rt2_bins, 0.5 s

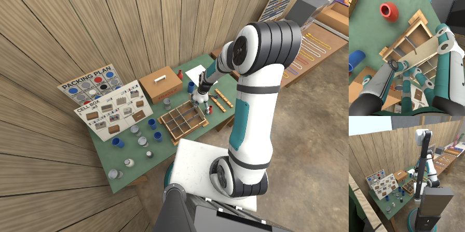R 486 161 176, -5 5 -100, -63 77 7, 0, tips 0 -7 146, 92 -30 144, 6 7 148, -6 7 147, -99 -32 140. Base. Camera 2 203 965, 41 10 -90, 24 -97 0

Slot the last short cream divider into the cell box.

0 109 146 105 133 132 152 253 128 128 128 126 128 129 128 128 128 128 128 128 128 128 128 128 128 128
